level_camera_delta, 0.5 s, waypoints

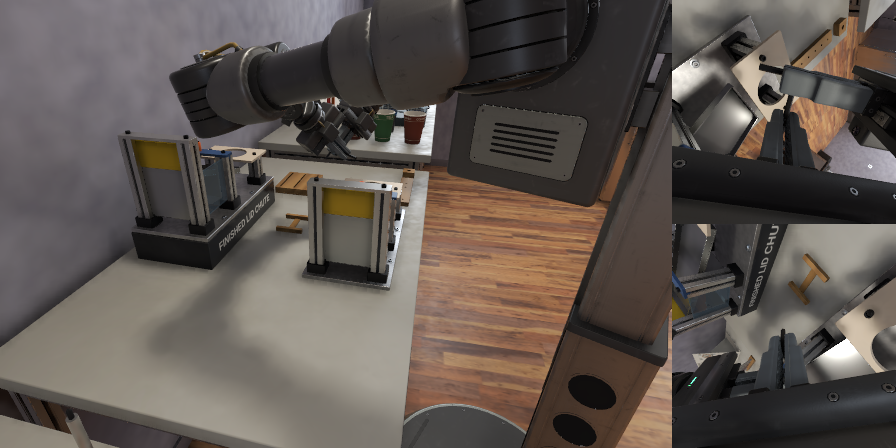R -3 302 970, -58 70 -41, 57 71 41, 4. L 20 299 933, 57 71 41, 58 -70 42, 5. Base. Camera 1301, 0 47 88, 100 -1 0

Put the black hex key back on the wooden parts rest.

R506493504500500500516 L500500500500500500495 B500500500
